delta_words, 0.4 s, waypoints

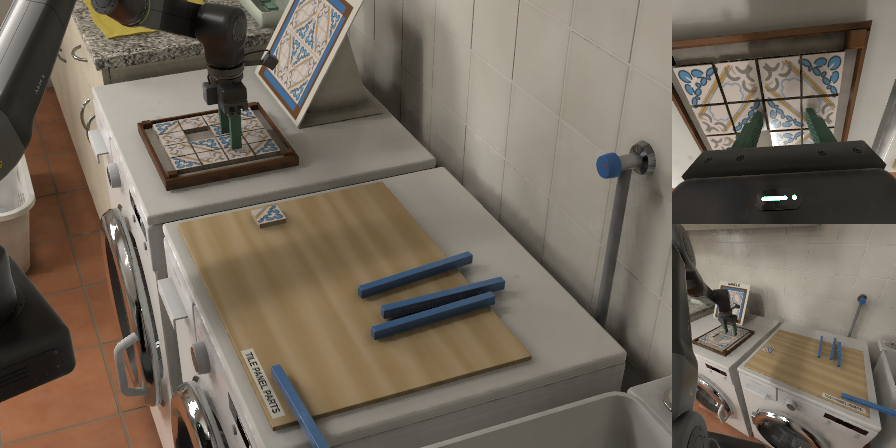R -216 888 1729, 0 100 0, 36 0 -93, 62. Base. Camera 928, -1 54 84, 100 1 0

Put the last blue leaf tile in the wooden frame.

R right 1 up 14 near 3 tipaway 0 close 1
